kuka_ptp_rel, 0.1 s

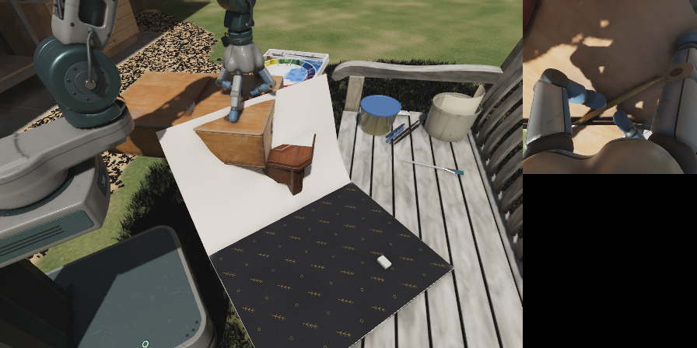R joints -13 -1 24 110 0 46 56, 581 127 289, 0 0 -100, 74 -67 0, 22, tips 0 -20 127, 124 0 138, 0 20 128, -124 0 138. Torso joints 405. Camera 290 -564 705, 30 66 -69, 88 -47 -6

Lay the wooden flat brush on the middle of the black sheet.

PTP_REL {A1 -0.01, A2 0.00, A3 0.08, A4 0.00, A5 0.00, A6 -0.07, A7 0.00}
